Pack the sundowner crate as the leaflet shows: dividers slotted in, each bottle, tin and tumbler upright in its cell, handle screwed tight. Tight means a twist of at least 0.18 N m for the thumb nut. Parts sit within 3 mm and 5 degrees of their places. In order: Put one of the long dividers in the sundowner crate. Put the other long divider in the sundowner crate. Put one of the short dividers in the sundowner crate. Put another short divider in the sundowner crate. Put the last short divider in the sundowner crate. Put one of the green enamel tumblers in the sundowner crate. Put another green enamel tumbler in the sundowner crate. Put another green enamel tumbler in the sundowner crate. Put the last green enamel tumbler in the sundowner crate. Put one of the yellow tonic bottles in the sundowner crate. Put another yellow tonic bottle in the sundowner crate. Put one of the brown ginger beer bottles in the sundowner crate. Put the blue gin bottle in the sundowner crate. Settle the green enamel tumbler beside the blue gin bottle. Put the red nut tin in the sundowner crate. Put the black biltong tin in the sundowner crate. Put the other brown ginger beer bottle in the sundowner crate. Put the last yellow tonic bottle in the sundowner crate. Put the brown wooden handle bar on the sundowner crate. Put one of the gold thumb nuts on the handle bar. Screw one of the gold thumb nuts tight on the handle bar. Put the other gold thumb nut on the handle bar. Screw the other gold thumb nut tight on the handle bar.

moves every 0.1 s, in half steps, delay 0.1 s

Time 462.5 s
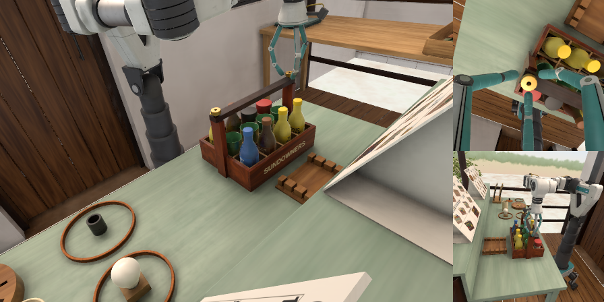C537 R543584459500600500421500439038t500475699i522513700m478512699e470523406

Rt500503500i497498500m502499500
Rt500505500i495497500m504498500
Rt500505500
Rt500505500i495497500m504498501
Rt500505500i495497500m503498501
Rt500505500i495497500m504498500
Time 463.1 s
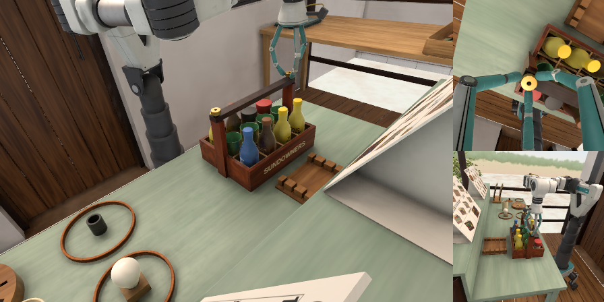C537 R543584459500600500421500439026t500481700i516510700m483510700e470523406

R498500504500504500500t500500499i500500499m505497500
R498500504500528500500t500506498i492495497m508495497
R498500504500556500500t500512496i483490494m515491494
R499498503500590500500t500513496i482491494
R499498503500612500500e500496500
